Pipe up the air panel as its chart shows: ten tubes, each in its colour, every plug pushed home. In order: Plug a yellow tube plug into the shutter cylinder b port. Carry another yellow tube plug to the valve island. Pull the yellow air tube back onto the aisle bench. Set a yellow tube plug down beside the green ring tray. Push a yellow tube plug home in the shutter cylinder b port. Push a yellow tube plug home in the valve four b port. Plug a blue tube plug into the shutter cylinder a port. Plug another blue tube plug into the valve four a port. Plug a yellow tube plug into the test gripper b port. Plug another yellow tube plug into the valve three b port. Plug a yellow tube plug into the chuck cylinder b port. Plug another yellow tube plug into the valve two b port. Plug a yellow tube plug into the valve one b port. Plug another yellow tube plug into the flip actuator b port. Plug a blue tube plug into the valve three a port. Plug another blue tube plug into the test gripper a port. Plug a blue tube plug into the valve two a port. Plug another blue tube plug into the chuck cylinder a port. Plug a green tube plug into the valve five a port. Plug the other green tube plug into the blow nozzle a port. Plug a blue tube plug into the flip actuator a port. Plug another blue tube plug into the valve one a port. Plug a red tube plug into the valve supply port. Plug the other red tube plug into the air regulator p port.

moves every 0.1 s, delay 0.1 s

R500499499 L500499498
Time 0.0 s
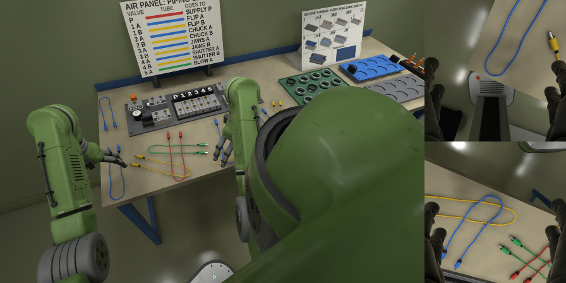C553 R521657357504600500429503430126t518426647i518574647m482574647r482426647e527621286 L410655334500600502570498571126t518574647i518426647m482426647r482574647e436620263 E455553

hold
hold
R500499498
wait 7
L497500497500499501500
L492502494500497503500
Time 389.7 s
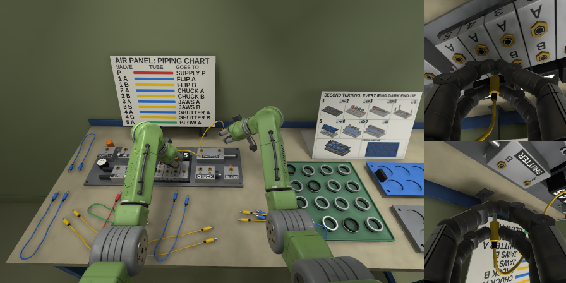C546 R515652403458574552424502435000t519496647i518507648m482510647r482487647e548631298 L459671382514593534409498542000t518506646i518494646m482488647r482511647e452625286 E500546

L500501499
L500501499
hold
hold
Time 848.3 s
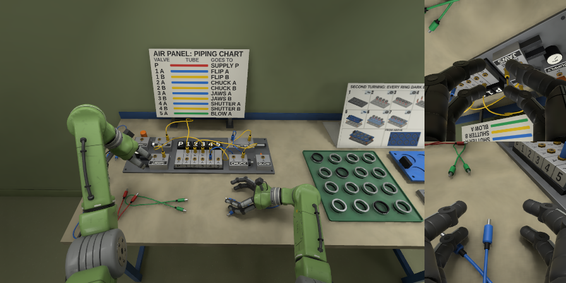C546 R520680353411538525528502596065t519459647i518540646m482540646r482457647e557637263 L435645366519593531417499556022t518519646i518481647m482481646r482519647e442625283 E500546

R498497493500503498500t500512500i500488500m500488500r500508499
R498500491499504498500t500512500i500488500m500488500r500512500
R498501492500504498500t500512500i500488500m500488500r500512500
R499503496500503499500t500505500i500489500m500489500r500512500
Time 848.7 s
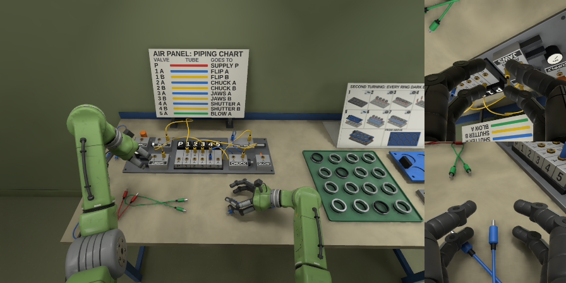C546 R520680351413541529532502595039t519473647i518528646m482528646r482465647e555638258 L435645366519593531417499556022t518519646i518481647m482481646r482519647e442625283 E500546

R501505501500502500500t500505500i500496500m500495500r500512500
R503506504500502500500t500502500i500499500m500499500r500507500
R503505505500503500500t500509497i500491497m500491497r500508497
R504503506500503500500t500517494i500477491m500477491r500520492
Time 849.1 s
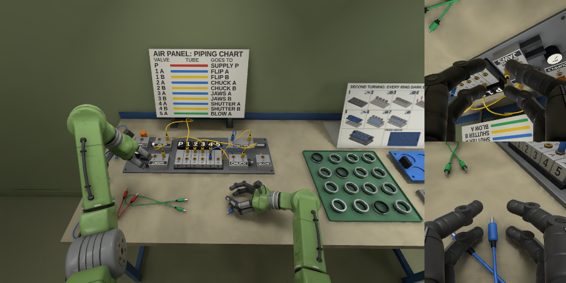C546 R520682352415541532536502593026t519479647i518521646m482521646r482476647e555638257 L435645366519593531417499556022t518519646i518481647m482481646r482519647e442625283 E500546

R504503505500503500500t500523490i500469485m500469485r500530486
R505502506501503500500t500515494i500478490m500479490r500522491
R505501506501503501500t500488505i500515507m500514506r500493505
R505502506501504501500m500518507r500492506
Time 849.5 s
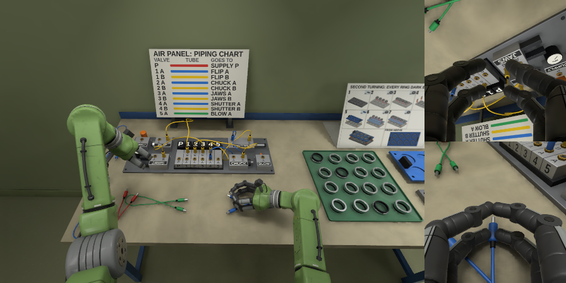C546 R522682355416541536540502592000t519492642i518504640m482506641r482487643e555638258 L435645366519593531417499556022t518519646i518481647m482481646r482519647e442625283 E500546

R505502506501504501500m500519506r500491505
R505500506501503501500m500507502r500497501
R504500505501503501500
R503500503m500499499
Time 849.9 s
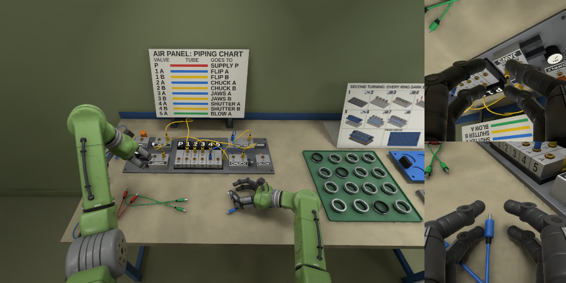C546 R524682358417539540544502590021t519481647i518518647m482523648r482478648e555639258 L435645366519593531417499556022t518519646i518481647m482481646r482519647e442625283 E500546

R503500502501502501500m500499499r500502499
Rm500499499r500502499
Rm500498500r500503499
Rm500498500
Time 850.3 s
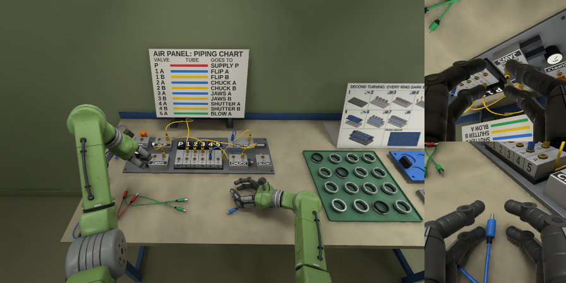C546 R525683359418538542546501589022t519481647i518519647m482521647r482479647e556639258 L435645366519593531417499556022t518519646i518481647m482481646r482519647e442625283 E500546

hold
hold
hold
R499500499m500499500
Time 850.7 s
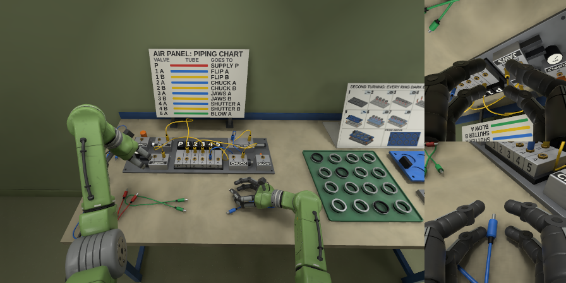C546 R525683359418538542546501589022t519481647i518519647m482520647r482481647e556639258 L435645366519593531417499556022t518519646i518481647m482481646r482519647e442625283 E500546

hold
R499500498r500501500
hold
hold
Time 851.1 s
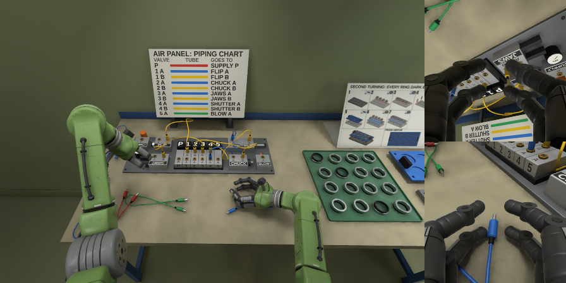C546 R524683359418538542546501589022t519481647i518519647m482520647r482482646e555639258 L435645366519593531417499556022t518519646i518481647m482481646r482519647e442625283 E500546

Rm500499499
hold
R500501498501502501500
R500502497503507505500r500499500
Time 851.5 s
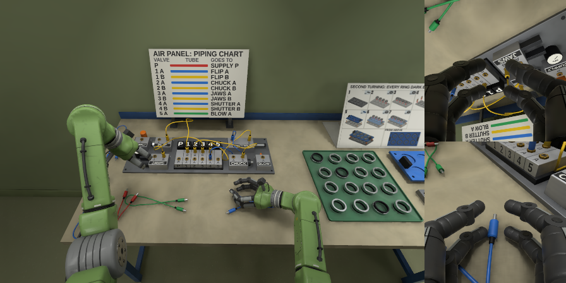C546 R524683359418538543546501589022t519481647i518519647m482519646r482482646e555639258 L435645366519593531417499556022t518519646i518481647m482481646r482519647e442625283 E500546

R500502497503508506500
Rm500501501r500498500
R500501499
Rr500498501
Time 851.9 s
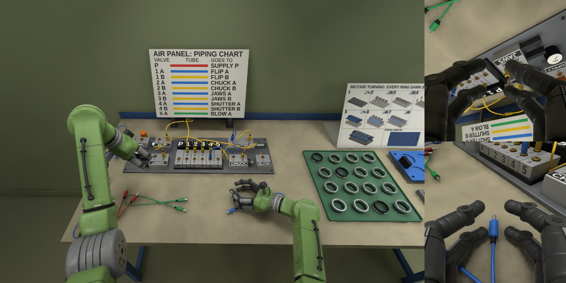C546 R525683359419531550553501585022t519481647i518519647m482519646r482482646e554640254 L435645366519593531417499556022t518519646i518481647m482481646r482519647e442625283 E500546

Rr500498501
Rt500505500i500495500m500495501r500503501
Rm500495500r500504500
Rt500506500i500494500m500494500r500505500
